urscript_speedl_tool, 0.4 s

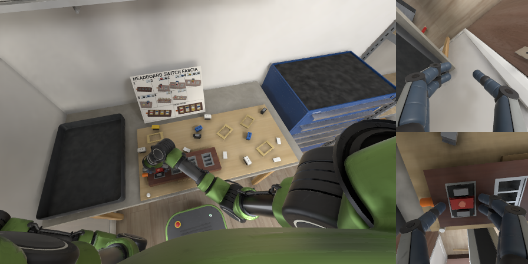R -208 812 256, 0 100 1, 97 0 23, 61, tips 0 -40 146, 12 38 147, -12 38 147. L -581 631 -81, -24 97 -4, -44 -14 -89, 40, tips 0 29 146, 12 -28 147, -12 -28 147. Base. Head -14 59. Camera 879, 0 86 52, 100 0 0

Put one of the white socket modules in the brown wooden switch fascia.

speedl(in_tool([0.022, -0.010, -0.054, 0.00, 0.00, 0.00]), a=5) # right
rq_move(130) # right
set_thumb([0.000, 0.000, 0.000]) # right
set_index([0.000, 0.000, 0.000]) # right
set_middle([0.000, 0.000, 0.000]) # right
speedl(in_tool([0.000, 0.000, 0.000, 0.00, 0.00, 0.00]), a=5) # left
rq_move(174) # left
set_thumb([0.000, 0.000, 0.000]) # left
set_index([0.000, 0.000, 0.000]) # left
set_middle([0.000, 0.000, 0.000]) # left
set_base([0.000, 0.000, 0.000])
set_head([0.00, 0.00])
